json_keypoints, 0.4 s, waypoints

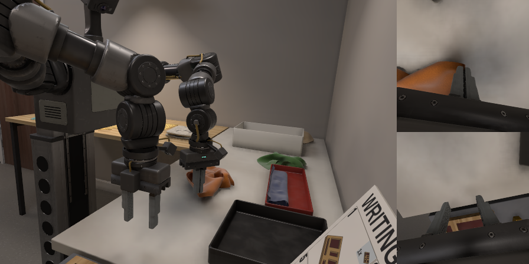R 483 -347 863, 0 0 -100, 100 0 0, 50. L 504 -77 824, 0 0 -100, -64 -76 0, 2. Base. Camera 765 -765 1161, -36 91 -22, 93 38 5
{"right": {"points": [482.9, -347.2, 983.2, 448.1, -346.7, 863.1, 517.8, -346.8, 863.2]}, "left": {"points": [504.1, -77.6, 944.0, 497.0, -85.8, 824.0, 511.2, -68.9, 824.0]}, "base": [0.0, 0.0, 0.000]}

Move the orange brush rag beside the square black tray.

{"right": {"points": [483.0, -346.9, 983.2, 448.3, -346.4, 863.2, 517.9, -346.4, 863.2]}, "left": {"points": [503.3, -116.6, 925.5, 495.8, -126.4, 805.5, 511.8, -107.4, 805.5]}}
